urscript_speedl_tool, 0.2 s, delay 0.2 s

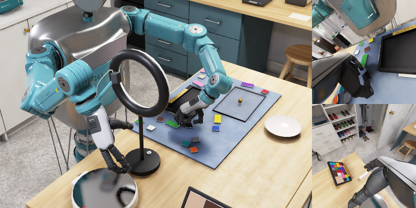R -79 681 799, 56 75 34, -5 44 -90, 96, tips 15 -12 123, 21 106 124, 4 106 125. L 119 991 1292, 0 100 1, 99 0 11, 20, tips 17 -22 106, 17 -71 108, 6 -44 74. Base. Camera 1010, -1 57 82, 100 1 0

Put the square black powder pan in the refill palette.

speedl(in_tool([0.000, 0.000, 0.000, 0.00, 0.00, 0.00]), a=5) # right
rq_move(0) # right
set_thumb([0.000, 0.000, 0.000]) # right
set_index([0.000, 0.000, 0.000]) # right
set_middle([0.000, 0.000, 0.000]) # right
speedl(in_tool([-0.002, 0.000, 0.010, 0.00, 0.00, 0.00]), a=5) # left
rq_move(220) # left
set_thumb([0.000, -0.005, 0.000]) # left
set_index([0.000, 0.011, 0.000]) # left
set_middle([0.000, 0.000, 0.000]) # left
set_base([0.000, 0.000, 0.00])
